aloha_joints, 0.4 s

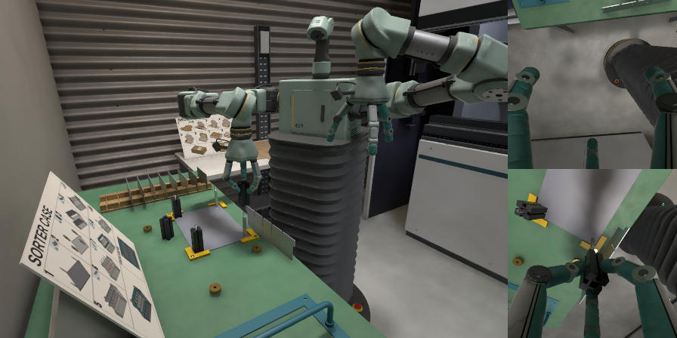R joints 91 17 -87 99 -126 114 69, 472 -22 165, 0 0 -100, -91 41 0, 23, tips 0 -17 144, 18 10 145, -18 10 145. L joints 112 58 -80 123 -115 136 -70, 363 272 319, 0 0 -100, 0 -100 0, 142, tips 0 82 147, 71 -41 147, -71 -41 147. Torso joints 404. Base. Camera 1041 464 472, -75 -58 -32, -61 79 -3
[1.951, 1.004, -1.393, 2.147, -2.001, 2.368, -1.226, 1.00, 0.000, 0.082, 0.147, 0.071, -0.041, 0.147, -0.071, -0.041, 0.147, 1.596, 0.295, -1.522, 1.729, -2.197, 1.983, 1.202, 0.16, 0.000, -0.017, 0.144, 0.018, 0.010, 0.145, -0.018, 0.010, 0.145, 0.404, 0.000, 0.000, 0.000]

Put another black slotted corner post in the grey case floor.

[1.952, 1.004, -1.393, 2.148, -2.000, 2.369, -1.226, 1.00, 0.000, 0.082, 0.147, 0.071, -0.041, 0.147, -0.071, -0.041, 0.147, 1.576, 0.287, -1.537, 1.719, -2.210, 1.967, 1.202, 0.06, 0.000, -0.014, 0.142, -0.001, 0.006, 0.136, 0.001, 0.007, 0.137, 0.404, 0.000, 0.000, 0.000]
